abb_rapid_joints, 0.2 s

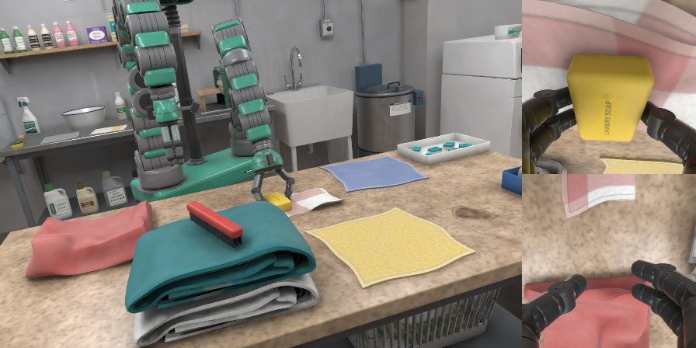R joints 19 2 0 24 0 26 7, 477 -358 212, 1 -1 -100, 90 -44 2, 40, tips 0 -29 145, 12 28 147, -12 28 147. L joints -32 9 -5 27 4 6 -73, 578 -121 24, 40 -14 -91, 32 95 0, 51, tips 0 33 145, 12 -34 146, -12 -34 147. Camera 1372 -803 474, -74 59 -33, 65 75 -12
T_ROB_R: MoveAbsJ [18.7,2.5,-0.3,23.6,0.2,25.7,7.5], vmax, fine, tool0;
T_ROB_R: g_MoveTo 39.8;
T_ROB_R: Set_thumb [0.0,-28.7,145.4];
T_ROB_R: Set_index [11.5,28.1,146.7];
T_ROB_R: Set_middle [-11.5,28.3,146.6];
T_ROB_L: MoveAbsJ [-32.3,9.1,-5.5,27.4,3.8,6.5,-72.6], vmax, fine, tool0;
T_ROB_L: g_MoveTo 50.5;
T_ROB_L: Set_thumb [0.0,33.3,145.2];
T_ROB_L: Set_index [11.5,-34.3,146.2];
T_ROB_L: Set_middle [-11.5,-34.3,146.5];

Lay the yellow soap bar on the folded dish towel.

T_ROB_R: g_MoveTo 40.1;
T_ROB_R: Set_thumb [0.0,-28.6,145.5];
T_ROB_R: Set_index [11.5,28.7,147.0];
T_ROB_R: Set_middle [-11.5,28.7,147.2];
T_ROB_L: MoveAbsJ [-32.4,9.1,-5.5,27.4,3.8,6.4,-72.5], vmax, fine, tool0;
T_ROB_L: g_MoveTo 35.6;
T_ROB_L: Set_thumb [0.0,16.7,141.3];
T_ROB_L: Set_index [11.5,-19.9,143.4];
T_ROB_L: Set_middle [-11.5,-19.6,143.7];
